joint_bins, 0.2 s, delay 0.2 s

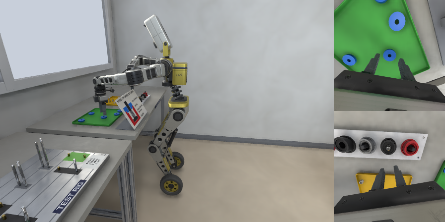R joints 96 11 -99 108 -87 80 -98, 331 28 87, 0 0 -100, -26 96 0, 26. L joints 83 74 -92 99 -93 81 -110, 415 400 49, 0 0 -100, -70 71 0, 52. Torso joints 381. Base. Camera -151 1414 449, 12 -93 -34, -99 -13 0

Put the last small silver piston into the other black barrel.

125 121 129 94 130 131 100 59 128 128 128 128 128 128 128 121 128 128 128 128
